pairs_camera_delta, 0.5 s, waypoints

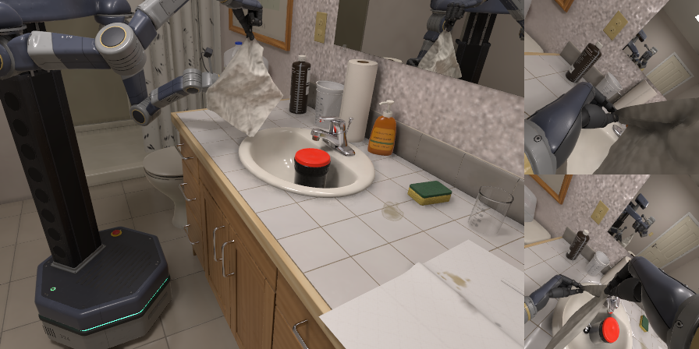R -36 -427 1095, 18 77 61, 77 -50 40, 0, tips 7 46 124, 19 42 122, 6 46 64, -10 42 58, -22 41 52. L -1 -309 1235, 89 34 -30, -43 43 -79, 0, tips 14 -42 126, 18 -54 126, 7 -45 63, -10 -43 56, -22 -42 51. Camera 1324, 3 -87 -49

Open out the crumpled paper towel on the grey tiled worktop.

R: position x=-16 y=-7 z=+13 rotation rx=-0.4 ry=-2.4 rz=-3.3 grip=+1 thumb thumb_x=+8 thumb_y=+8 thumb_z=-1 index index_x=+0 index_y=+1 index_z=+0 middle middle_x=+0 middle_y=-2 middle_z=+1 ring ring_x=+0 ring_y=+0 ring_z=-1 little little_x=+0 little_y=+0 little_z=-1 | L: position x=-3 y=-15 z=+13 rotation rx=+5.9 ry=+5.7 rz=+4.6 thumb thumb_x=+2 thumb_y=-20 thumb_z=-7 index index_x=+2 index_y=+20 index_z=-8 middle middle_x=+0 middle_y=+0 middle_z=+0 ring ring_x=+0 ring_y=+0 ring_z=+0 little little_x=+0 little_y=+0 little_z=+0
